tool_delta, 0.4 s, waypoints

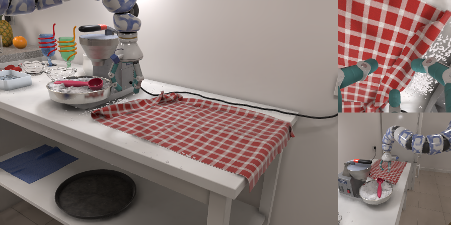R -120 300 1001, 2 100 6, -65 -3 76, 53, tips 0 -35 146, 30 17 146, -30 17 147. Camera 406, 1 36 93, 100 -3 0

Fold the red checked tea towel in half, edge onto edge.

R585493509503506498499t500500500i500500500m500500500
